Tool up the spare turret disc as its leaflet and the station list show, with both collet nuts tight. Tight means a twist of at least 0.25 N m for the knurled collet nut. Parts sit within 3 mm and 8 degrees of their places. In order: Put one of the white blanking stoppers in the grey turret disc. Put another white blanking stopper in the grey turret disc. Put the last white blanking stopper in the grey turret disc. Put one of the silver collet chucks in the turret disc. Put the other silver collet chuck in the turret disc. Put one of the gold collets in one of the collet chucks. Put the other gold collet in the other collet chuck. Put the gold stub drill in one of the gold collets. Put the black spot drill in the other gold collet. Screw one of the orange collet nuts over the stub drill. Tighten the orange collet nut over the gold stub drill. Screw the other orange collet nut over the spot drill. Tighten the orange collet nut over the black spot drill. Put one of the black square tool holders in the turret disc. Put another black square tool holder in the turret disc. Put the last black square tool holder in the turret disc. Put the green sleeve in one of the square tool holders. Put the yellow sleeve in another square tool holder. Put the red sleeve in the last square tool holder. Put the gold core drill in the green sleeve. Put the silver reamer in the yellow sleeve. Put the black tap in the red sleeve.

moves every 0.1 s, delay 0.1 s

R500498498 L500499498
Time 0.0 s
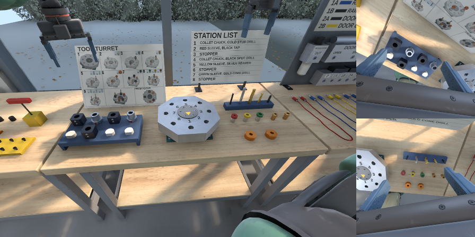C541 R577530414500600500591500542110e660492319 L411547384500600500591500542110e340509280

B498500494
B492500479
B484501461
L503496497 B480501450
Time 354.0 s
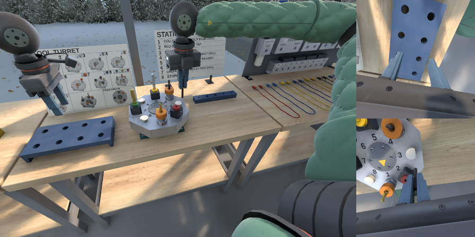C541 R505567377500600501594500534007e631514365 L406572348500600501527501404051e326507250

R490506482
R496506491
hold
hold
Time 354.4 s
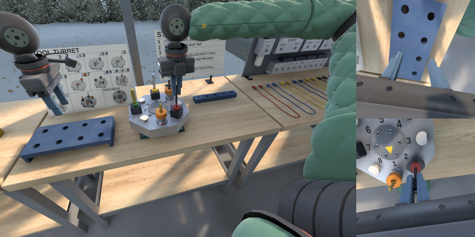C541 R500569368500600500594500534007e626512367 L406572348500600501527501404051e326507250

hold
hold
R500499498
R500500498
R500502498
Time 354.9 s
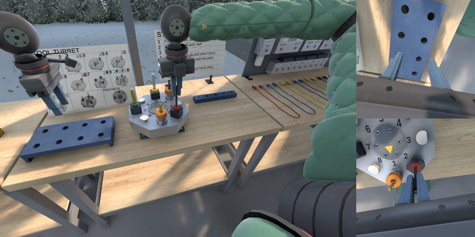C541 R500569368500600500594500534007e626512367 L406572348500600501527501404051e326507250

R500504499
R500505499
R500504499
R500504499
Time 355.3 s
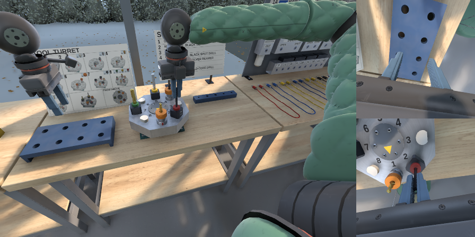C541 R500572368500600500594500534007e626513367 L406572348500600501527501404051e326507250

R500504499
R499504499
R499504499
R500504499
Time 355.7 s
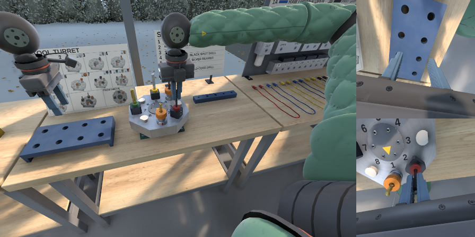C541 R500574368500600500594500534007e626514368 L406572348500600501527501404051e326507250

R500504499
R500504499
R500504499e497499502
R500504498e497500502
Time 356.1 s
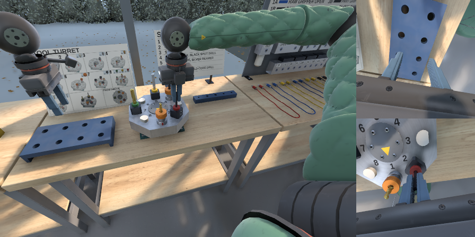C541 R500576368500600500594500534007e626515368 L406572348500600501527501404051e326507250

R500504498
R500504499
R500504499
R500504499
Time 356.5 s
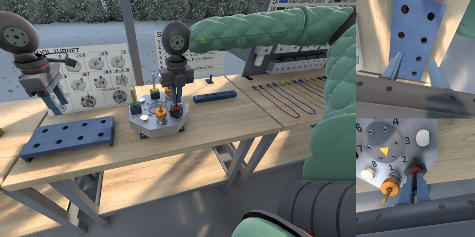C541 R500578368500600500594500534007e626515368 L406572348500600501527501404051e326507250

R500504499
R500504499
R500504499
R500502499
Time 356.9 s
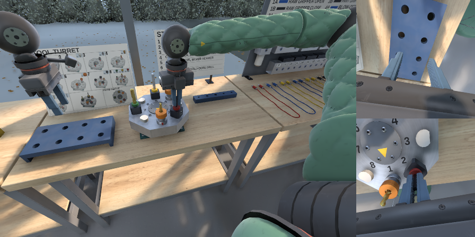C541 R500580368500600500594500534007e626516368 L406572348500600501527501404051e326507250

hold
hold
R500500498500500500510
R500499498
R500498499
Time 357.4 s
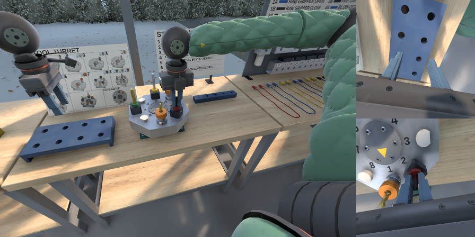C541 R500581368500600500594500534017e626517368 L406572348500600501527501404051e326507250

R500493499
R500477499
R502460500500500500540e499486496
R512458504500500500540e510488490
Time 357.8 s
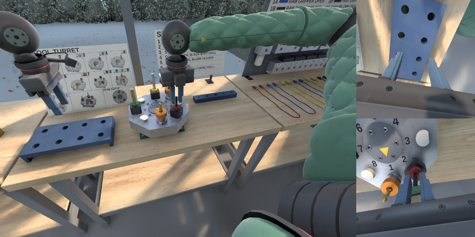C541 R500575368500600500594500534027e626516368 L406572348500600501527501404051e326507250

R525465510500500500522e521498485
R536475515e529508482
R541480519
R542484519
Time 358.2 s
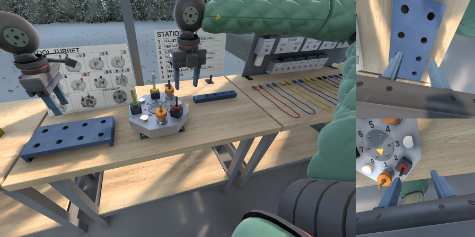C541 R511563373500600500594500534060e635514361 L406572348500600501527501404051e326507250

R542486519
R538489517e523514483
R534492515e519511485
R524497510
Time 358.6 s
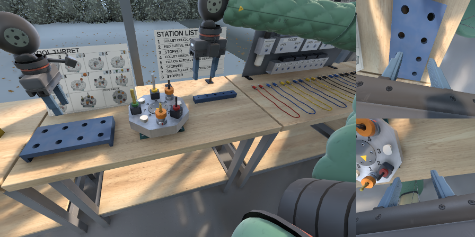C541 R527558381499600500594501534060e648521353 L406572348500600501527501404051e326507250

R516501506
R507502502
hold
hold
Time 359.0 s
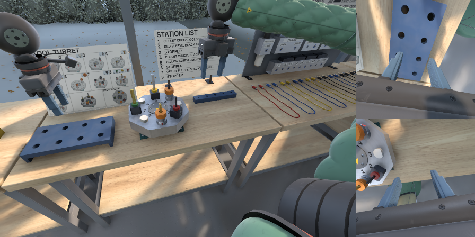C541 R533559384500600500594500534060e653525349 L405572348500600501527501404051e326507250

hold
hold
hold
hold
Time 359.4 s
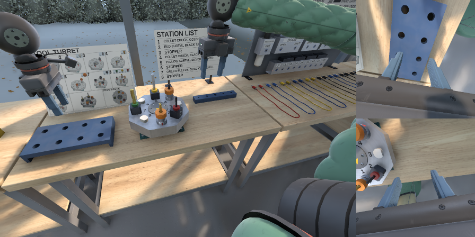C541 R533559384500600500594500534060e653525349 L406572348500600501527501404051e326507250

hold
hold
hold
hold
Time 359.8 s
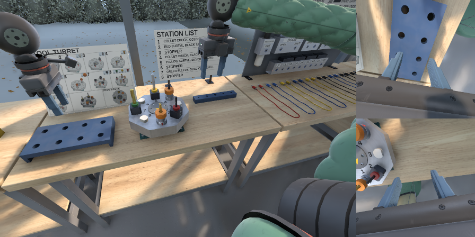C541 R533559383500600500594500534060e653525349 L406572348500600501527501404051e326507250

done
